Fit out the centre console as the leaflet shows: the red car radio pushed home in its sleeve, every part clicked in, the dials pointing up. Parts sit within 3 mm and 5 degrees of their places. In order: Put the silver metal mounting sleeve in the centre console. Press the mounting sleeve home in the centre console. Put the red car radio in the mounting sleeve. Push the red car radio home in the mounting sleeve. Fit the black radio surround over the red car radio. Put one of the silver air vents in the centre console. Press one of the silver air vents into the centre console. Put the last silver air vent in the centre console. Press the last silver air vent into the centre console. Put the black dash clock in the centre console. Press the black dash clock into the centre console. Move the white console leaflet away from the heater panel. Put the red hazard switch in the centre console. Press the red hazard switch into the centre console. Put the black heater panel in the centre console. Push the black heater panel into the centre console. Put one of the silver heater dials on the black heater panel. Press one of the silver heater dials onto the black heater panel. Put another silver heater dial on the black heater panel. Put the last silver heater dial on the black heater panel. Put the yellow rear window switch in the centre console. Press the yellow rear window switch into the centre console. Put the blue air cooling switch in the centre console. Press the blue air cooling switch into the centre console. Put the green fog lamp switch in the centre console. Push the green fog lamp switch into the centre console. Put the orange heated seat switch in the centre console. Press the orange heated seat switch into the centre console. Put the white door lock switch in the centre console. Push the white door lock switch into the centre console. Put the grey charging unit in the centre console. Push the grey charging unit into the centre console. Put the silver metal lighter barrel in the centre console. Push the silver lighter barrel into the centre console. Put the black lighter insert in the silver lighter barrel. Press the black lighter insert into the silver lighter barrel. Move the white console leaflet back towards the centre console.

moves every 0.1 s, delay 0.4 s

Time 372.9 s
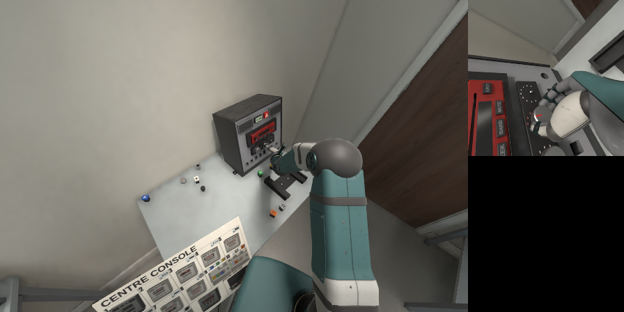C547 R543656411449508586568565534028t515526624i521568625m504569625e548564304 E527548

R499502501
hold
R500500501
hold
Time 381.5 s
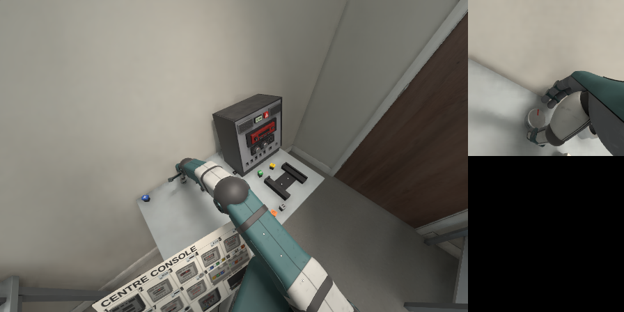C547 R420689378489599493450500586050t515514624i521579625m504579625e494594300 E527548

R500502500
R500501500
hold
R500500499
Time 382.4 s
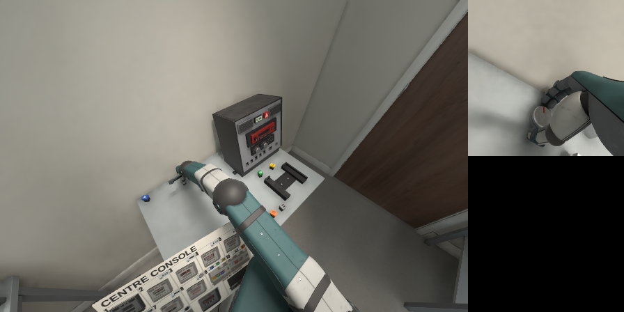C547 R420693378488599493449500586050t515514624i521579625m504579625e494597300 E527548

Rt500511500i500489500m500489500
Rt500503500
Rt500503499i500498499m500499499
Rt501512497i499493498m500496498
Rt502522494i499488496m501494497
Rt502522493i499487496m501493497
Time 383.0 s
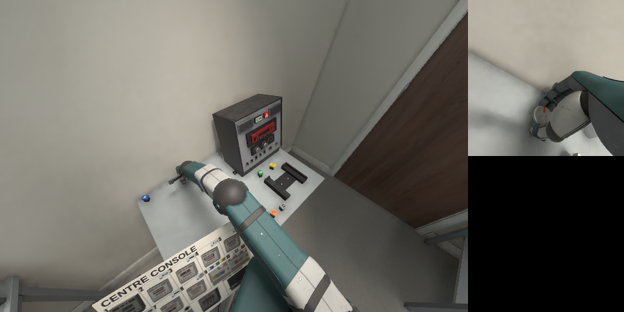C547 R420693378488599493449500586031t515523625i521568625m504569626e494597300 E527548

R500497500t501523493i500486496m501491497
R500492500t501522494
R500485500t501521494m500490497
R501479500
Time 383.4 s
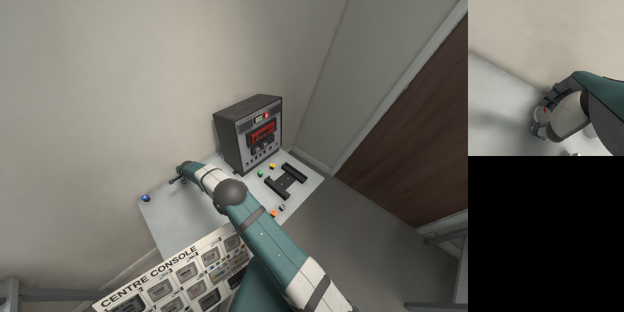C547 R420693378488599493449500586028t516524624i521567625m504568625e494597300 E527548

R501475500
R501474501
R501480500
R500490500
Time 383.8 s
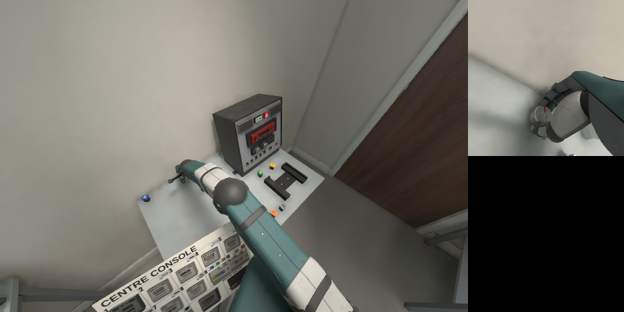C547 R420689378488599493449500586027t515525624i522566625m504568625e494595300 E527548

R500497500
hold
hold
R504482485501498500500
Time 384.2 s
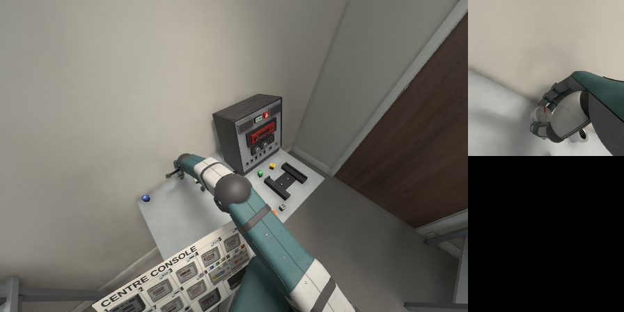C547 R420680378488599493450500586027t515525624i522566625m504568625e496589298 E527548

R507464470501496499500
R510454462503496501500
R511455463503498504500
R511455463504500507500
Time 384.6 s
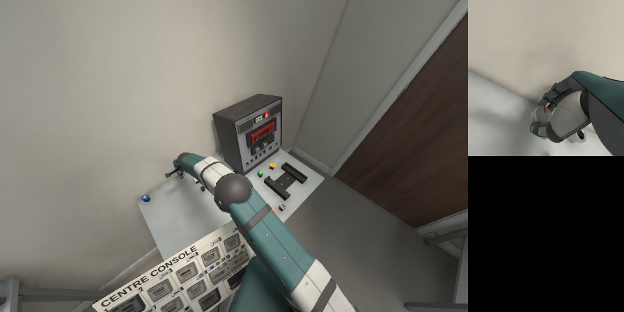C547 R420679377488599493449500586027t515525624i522566625m504568625e496588298 E527548

R511453462505501509500
R510453461505501510500
R508454462505500510500
R508455461506498508500
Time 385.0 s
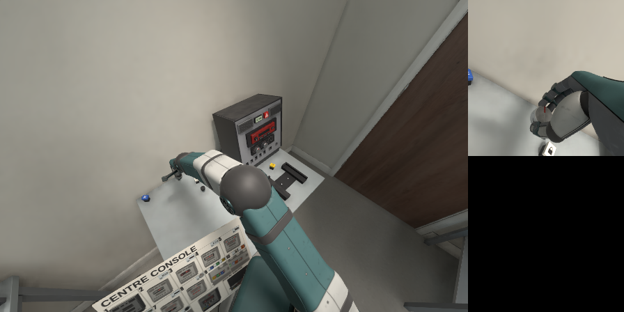C547 R424660363485599497446494584027t515525624i522566625m504568625e501567288 E527548

R511456459506496507500
R513458458506496506500
R514459460506496505500
R515458462506496505500
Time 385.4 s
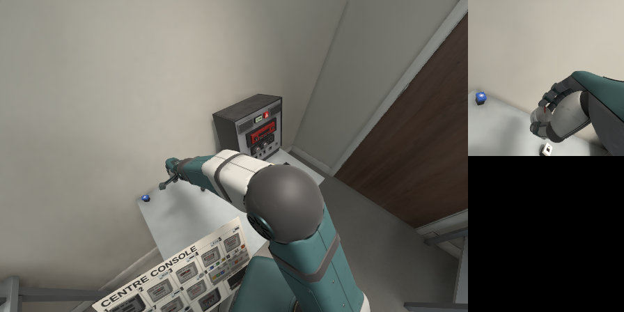C547 R428641348470595506448479583027t515525624i522566625m504568625e512549274 E527548

R515459466506496505500
R510474479
R503491492
hold
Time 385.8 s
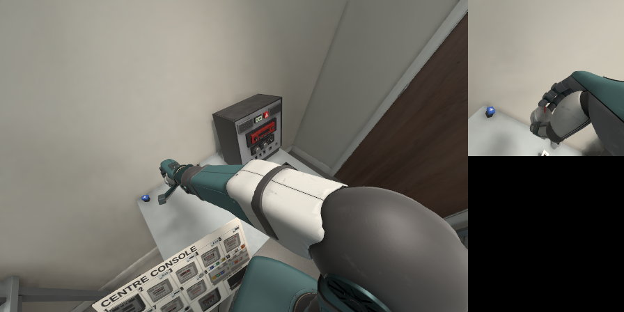C547 R434623332462591513446466577027t515525624i522566625m504568625e525538258 E527548

hold
hold
hold
B500500497
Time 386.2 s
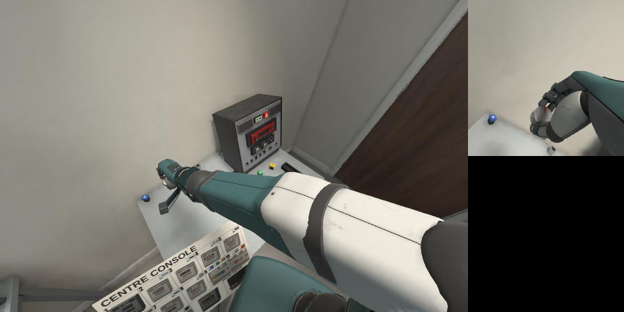C547 R437614325458589516445461574027t515525624i522566625m504568625e535533248 E527548

B500500486
B500500470
B500500455
R501500501 B500500443
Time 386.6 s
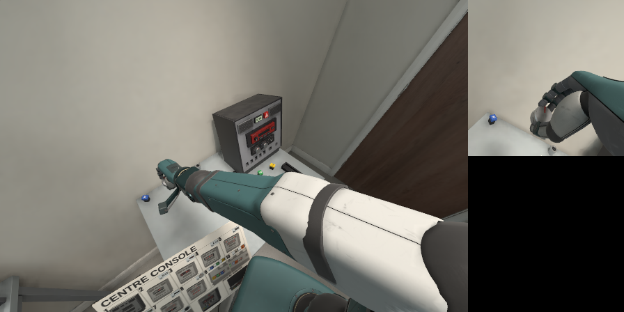C547 R437614324458589515445462574027t515525624i522566625m504568625e535534248 E527548

B500500434
B500500428
R501499500500500501500 B500500427
B500500429
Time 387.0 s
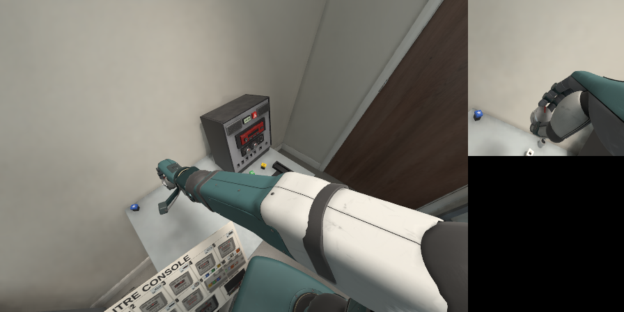C547 R437614325458589515445462574027t515525624i522566625m504568625e535534248 E527548

B500500435
R500500500 B500500445
B500500457
B500500472
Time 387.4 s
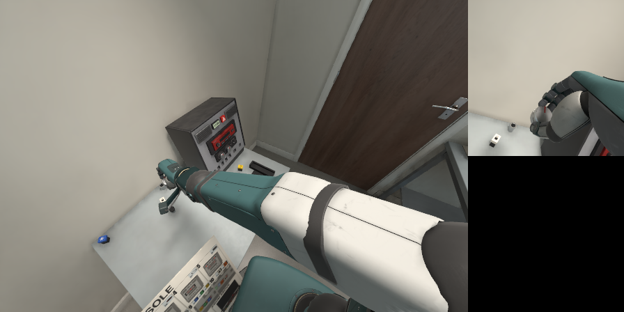C547 R437614325458589516446461574027t515525624i522566625m504568625e535533248 E527548

R500500499 B500500487
R499500499 B504500496
B512500497
B522500494
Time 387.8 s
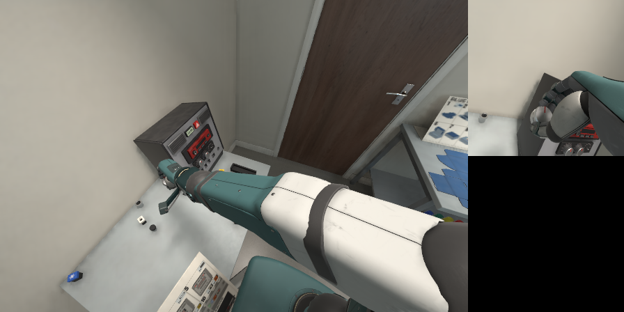C547 R437614325457589516446461574027t515525624i522566625m504568625e535534248 E527548

B532500490
B541500486
B549499483
B555499481
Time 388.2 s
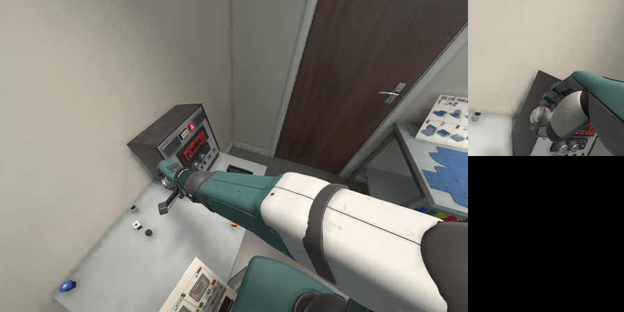C547 R437614325458589516446461574027t515525624i522566625m504568625e535534248 E527548

B561499480
B565499479
B568499477
R501500501 B570498476
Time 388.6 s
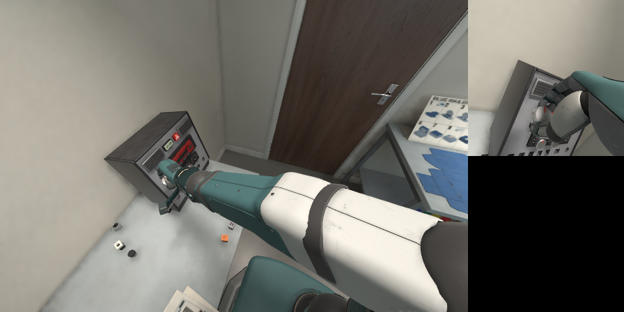C547 R437614325458589516446461574027t515525624i522566625m504568625e534534246 E527548

B571498476
B570498478
B568499479
B563499480
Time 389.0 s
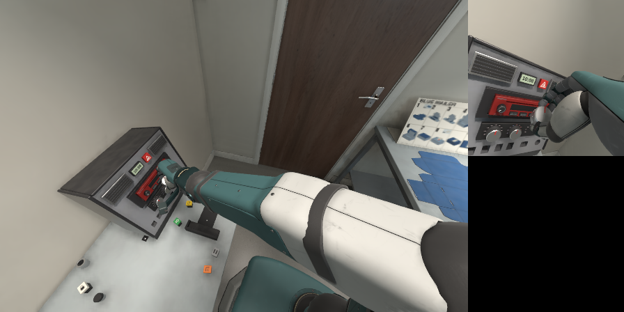C547 R437614324457589516446461574027t515525624i522566625m504568625e533534245 E527548

B559499480
B552499482
R500499499 B545499485
B537499488
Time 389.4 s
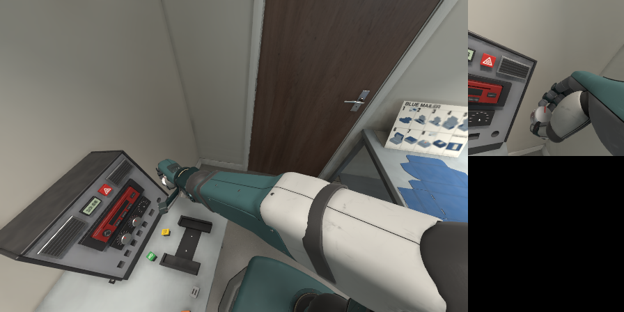C547 R437614325457589516446461574027t515525624i522566625m504568625e533534245 E527548

B528500491
B518500495
hold
hold
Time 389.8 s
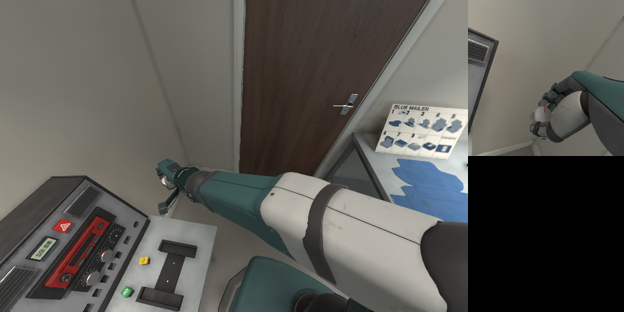C547 R437614324457589515446461574027t515525624i522566625m504568625e534534246 E527548

hold
hold
hold
hold
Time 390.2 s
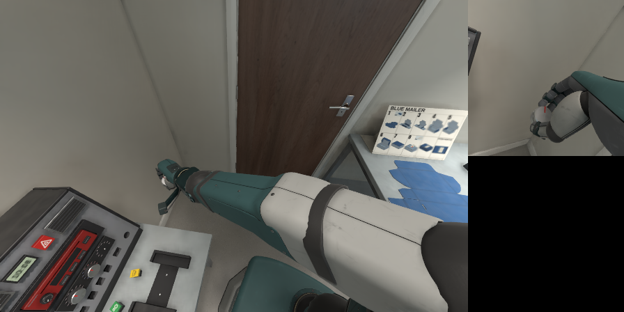C547 R437614324457589515446461574027t515525624i522566625m504568625e535533248 E527548

hold
hold
E501500
E512500
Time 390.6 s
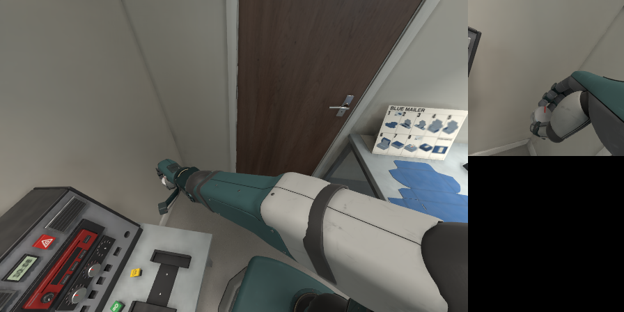C547 R437614324457589516446461574027t515525624i522566625m504568625e535534248 E527548

E535501
E567503
E599505
E626506
E645507
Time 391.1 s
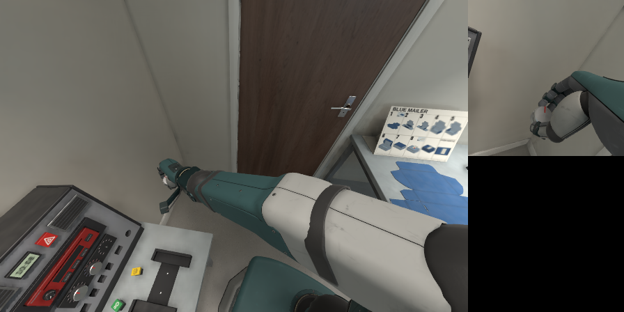C547 R439614326458589517447461576027t515525624i522566625m504568625e536534247 E528548

E653507
E649507
E633507
E608506
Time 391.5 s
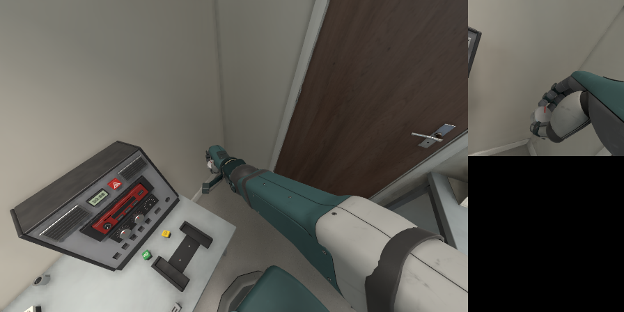C548 R483613341468589532482461590027t515525624i522566625m504568625e539533230 E552549

E574504
hold
hold
hold
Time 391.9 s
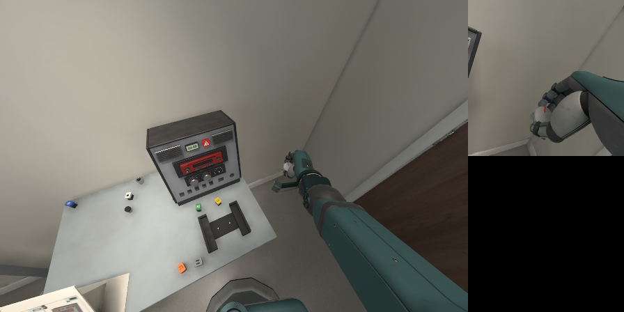C549 R549613328493589545538461584027t515525624i522566625m504568625e531533205 E587551

hold
hold
hold
hold
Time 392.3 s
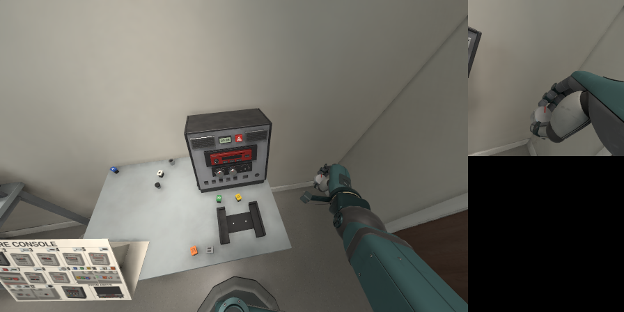C550 R567613316501589545553461575027t515525624i522566625m504568625e526532199 E598551

R492509521507497499500
R483519541514495497500
R476527550517494497500
R471528546518493497500
R465528539519493498500
R460530534520492499500
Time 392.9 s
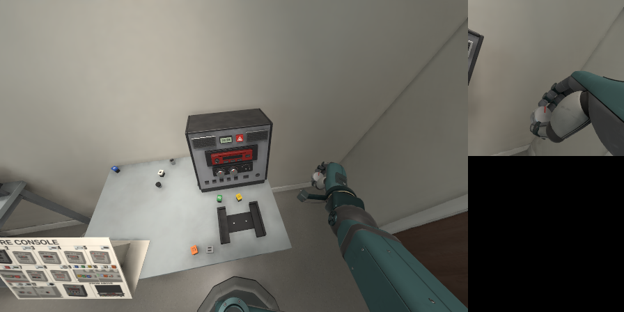C550 R565615322502586551551456573027t515525624i522566625m504568625e527533202 E599551

R455533527520492499500
R451534519520491499500
R449534509521491500500
R448534501521491501500
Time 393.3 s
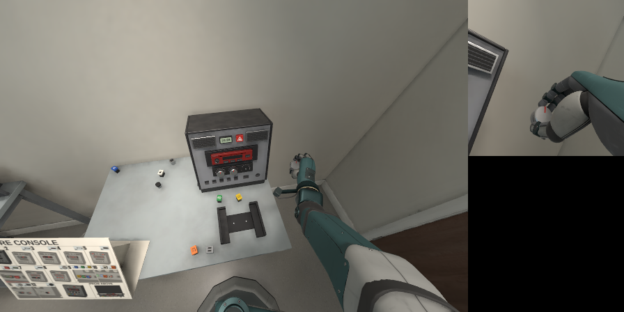C550 R553626341498570571543436564027t515525624i522566625m504568625e530541224 E599551

R449533494520491502500
R451531488518491502500
R460526487515492502500
R471520490511494502500
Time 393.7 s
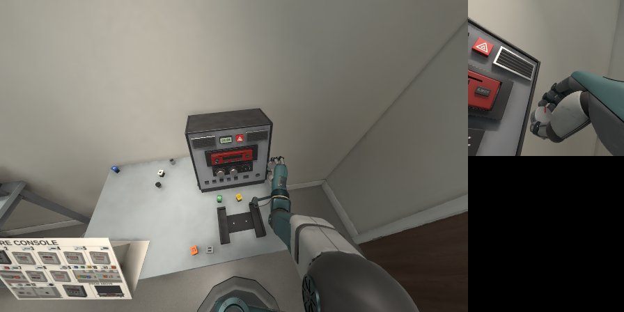C550 R533638348489548587535420548027t515525624i522565625m504568625e528557245 E599551

R481514496507496501500
R488509503504498501500
R493505506
R496503507500499500500
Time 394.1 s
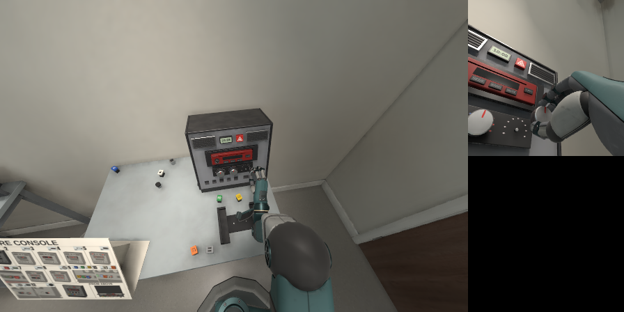C550 R516649344478526594533411532027t515525624i522565625m504568625e521576259 E599551

R498502506
R499501504
hold
R500500500
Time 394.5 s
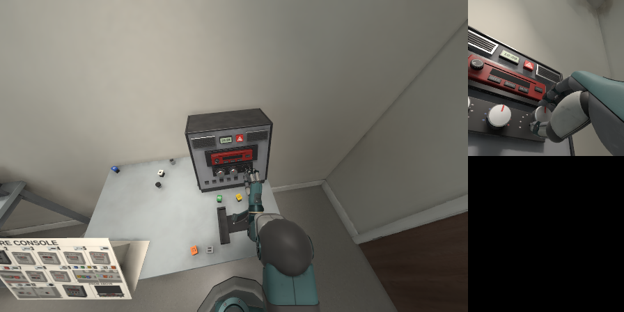C550 R511653345475521594533410529027t515525624i522565625m504568625e519584262 E599551

hold
R500500500
hold
R499501503
R498502506500500499500i498488496m502490496
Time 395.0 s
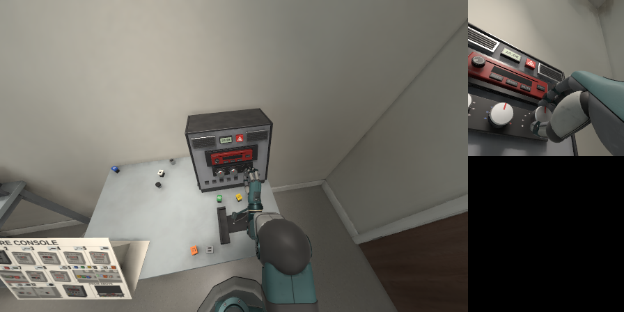C550 R511653347474521594532410529027t515525624i522565625m504568625e518584263 E599551

R498503507
R499503507
R499501506500500499500
R500501505
R500501503
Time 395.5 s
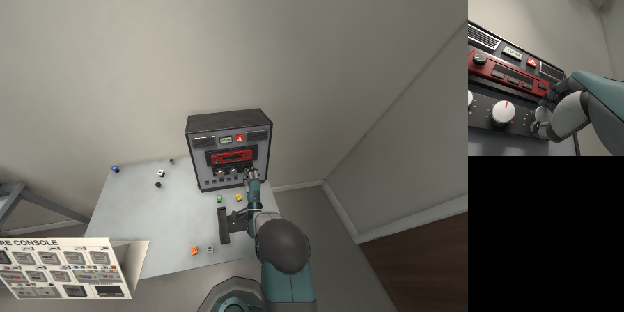C550 R510654348475521594532410529027t515525624i521565625m504568625e518585263 E599551

R500500502
hold
R499500501
R499500501
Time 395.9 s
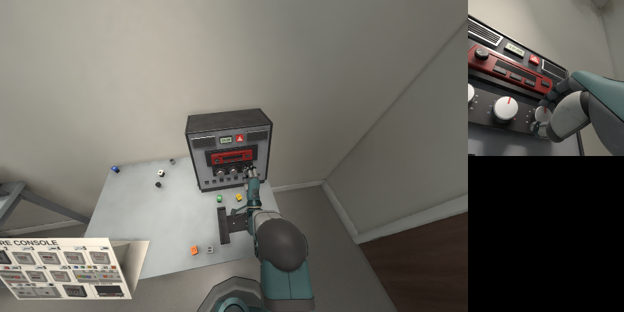C550 R510655351475522594531409529027t515525624i521565625m505568625e518587264 E599551

R499501501
R500501501
hold
hold
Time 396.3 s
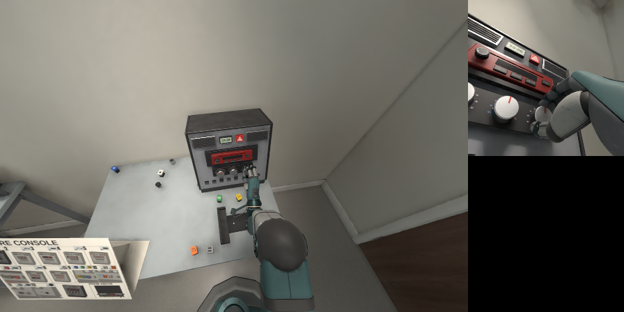C550 R509655351475522594531409529027t515525624i521565625m505568625e518587264 E599551

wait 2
R500500502499500500500
R500500503
R499500503499500501500
R499501504
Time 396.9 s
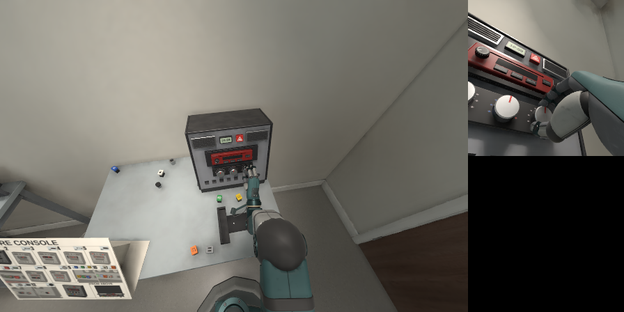C550 R509655352475522594531409529027t515525624i521565625m505568625e518588264 E599551

R499501504499500500500
R500501505499500500500t501523494i499488497m500491498
R500501505
R499501505
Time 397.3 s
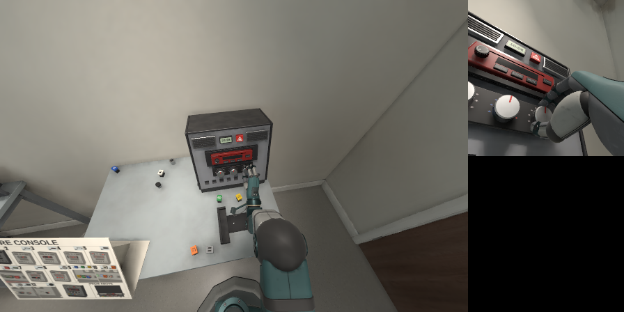C550 R509655353474523594531410530027t515525624i521565624m505568625e518587264 E599551

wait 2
Rt501511498i499494499m500495499
Rt501500500i500499500m500499500
Rt500498500i500502500m500502500
R500502505t500496500i500504500m500504500
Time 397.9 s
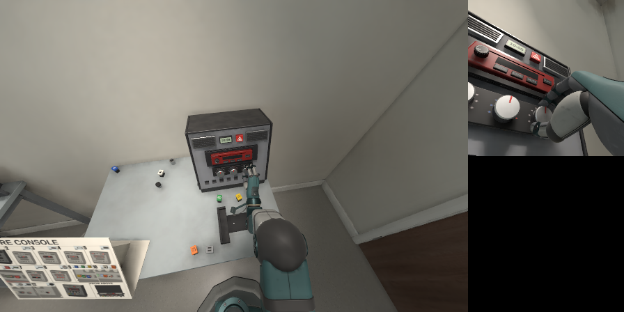C550 R509655353474523594531410531027t515524624i521565625m505568625e518587264 E599551

Rt499491500i500513500m500511501
Rt500490500i500514500m500514501
Rt500494500i500509500m500515501
Rt500499500m499515502
Rm499512502
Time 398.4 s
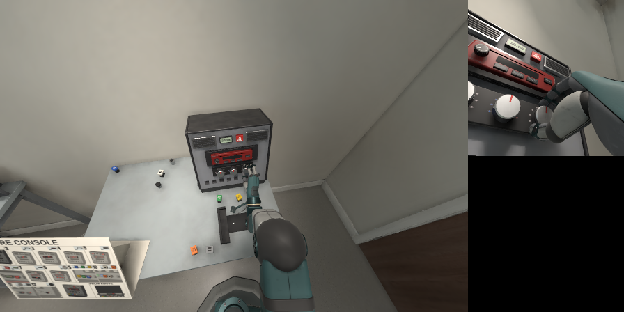C550 R509655354474523594531410531033t515521624i521568625m505569624e518587264 E599551

Rm499510502
R499498499
R499497492m500500501
R501495485m500494500
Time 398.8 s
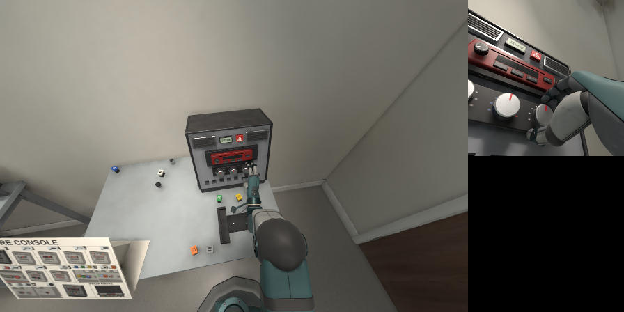C550 R510656354474523594532410531051t515513624i521579625m504579623e518588264 E599551

R502495483m500493500
R502496487
R501498493500500500500
hold
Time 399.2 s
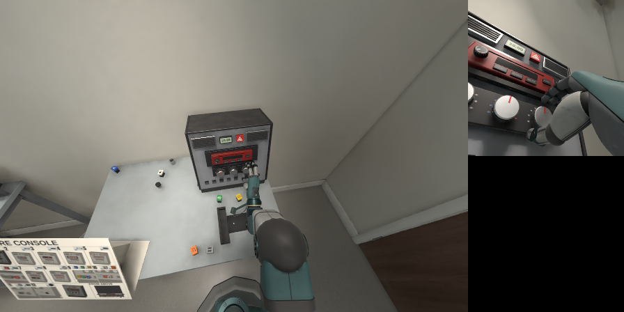C550 R510655351474524594532410531054t515514625i521579625m504586626e518586263 E599551

R500500500
hold
R501499496t500505500i500495500m500495500
R502497488
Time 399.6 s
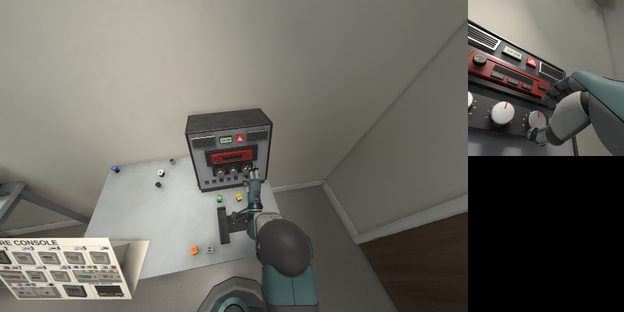C550 R510653347475524594532410531051t515514625i521579625m504580626e518583262 E599551

R507496485498501501500i500495500m500495500
R513497489495502501500i500499500m500499500
R522500499491504501500t501509498i500495499m500497499
R532503508486506502500t500503500i500498500
R543505513481507503500t501509498i500494499m500496499
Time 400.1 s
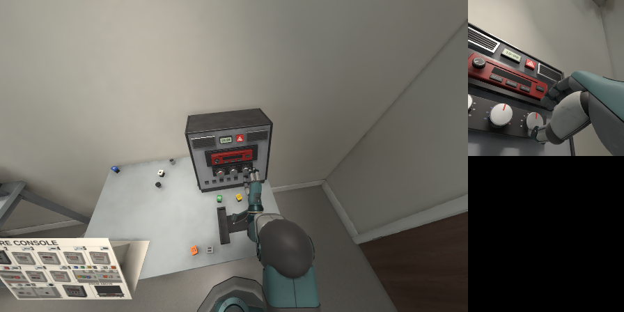C550 R511653344475524594532411531043t515518625i521575625m504576625e518582262 E599551

R552506513477509504500t500497501i500502501m500501501
R558505509475510505500
R560502503475510506500
R559500493475511507500
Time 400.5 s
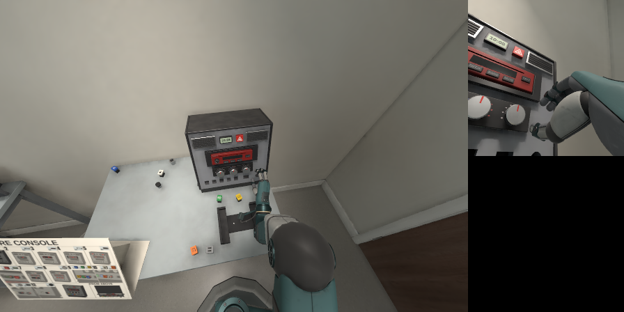C550 R522654345480538590537417543034t515523624i521572625m504573625e523576259 E599551

R556500484475511508500
R554499475475511509500
R552497468476511509500
R548493462476511510500
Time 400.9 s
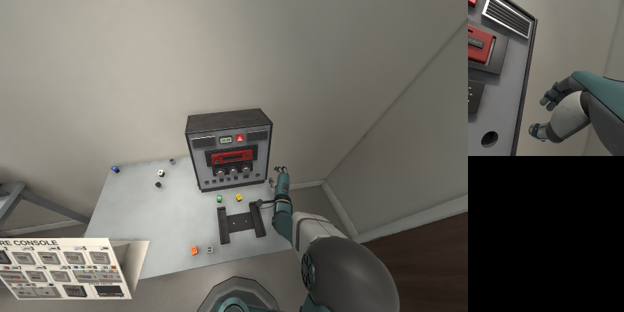C550 R545657347487566574550440562037t515521625i521573626m504574626e532565250 E599551

R543490457477511510500
R537488454478511511500
R531486451479510511500
R526483449480510511500
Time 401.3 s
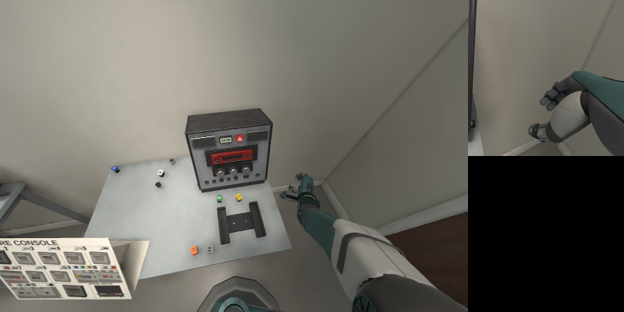C550 R567657335487586549567471569038t515521625i521573626m504574626e538554238 E599551

R522482446481510511500
R516485456485508509500
R509492478492504505500
hold
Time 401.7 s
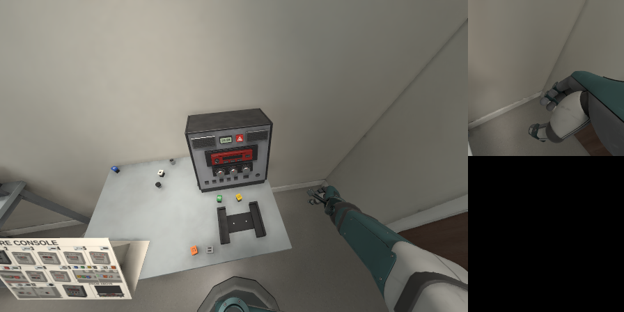C550 R580652315478594524579503561038t515521625i521573626m504574626e541545226 E599551

R502501500
hold
R500500499
hold
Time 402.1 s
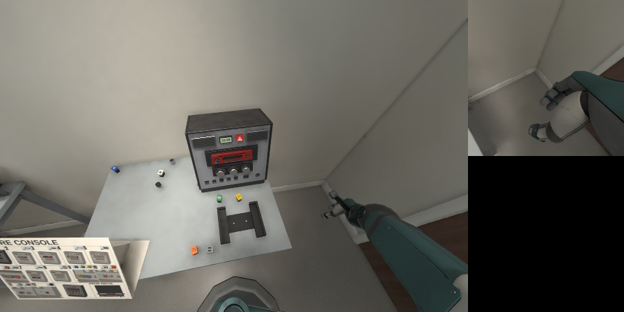C550 R585647301469595511583521551038t515521625i521573626m504574626e540540217 E599551

B495500501
B486500504
B476500507
B467500511
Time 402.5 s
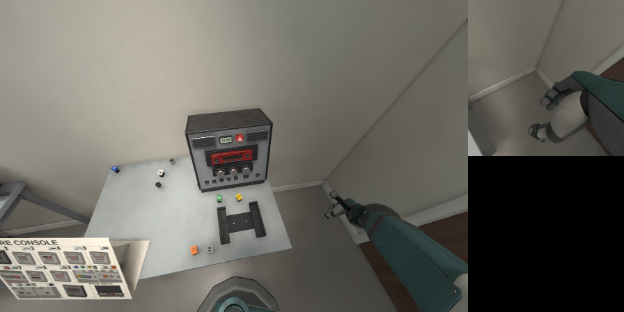C550 R585648301469595510583521552038t515521625i521573626m504574626e541541217 E599551

B458499513
B450499516
B444499516
B438499517
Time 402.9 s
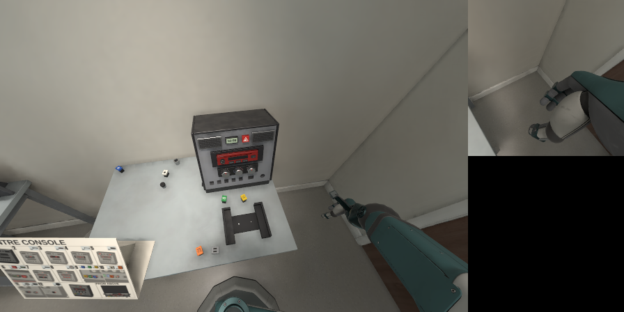C550 R585648301469595510583521552038t515521625i521573626m504574626e542541217 E599551

B433499518
B431499519
B430499520
B430498520
